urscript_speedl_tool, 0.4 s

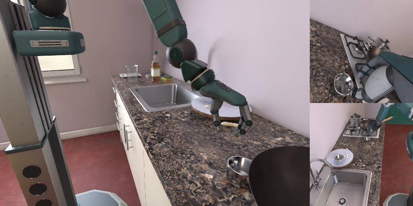R 196 225 386, 11 99 -6, 87 -12 -48, 27, tips 15 26 125, 21 67 126, 4 67 126. Camera 371, 0 36 93, 100 1 0

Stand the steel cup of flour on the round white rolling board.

speedl(in_tool([0.003, -0.010, 0.128, -0.42, 0.00, -0.01]), a=5)
rq_move(185)
set_thumb([0.000, 0.000, 0.000])
set_index([0.000, 0.000, 0.000])
set_middle([0.000, 0.000, 0.000])
